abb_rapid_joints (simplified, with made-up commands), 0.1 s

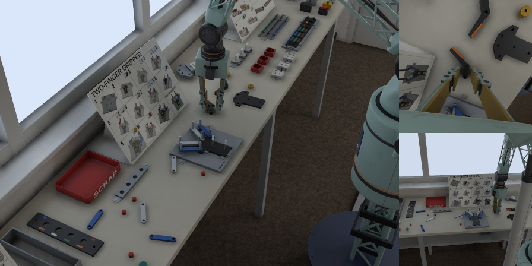R joints -4 50 116 0 15 77, 716 49 827, 0 0 -100, -96 -28 0, 36. Torso joints 192. Base. Camera -1 1554 2105, 35 -68 -65, -89 -46 0
MoveAbsJ [-4.0,49.6,115.5,0.4,14.9,77.4], v10, fine, tool0;
g_MoveTo 36.5;
Set_torso [192.3];
Set_base [0.0,0.0,0.0];

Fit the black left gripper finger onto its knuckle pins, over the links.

MoveAbsJ [-4.0,49.6,115.5,0.4,15.0,77.4], v10, fine, tool0;
g_MoveTo 0.5;
Set_base [0.0,-0.1,0.0];
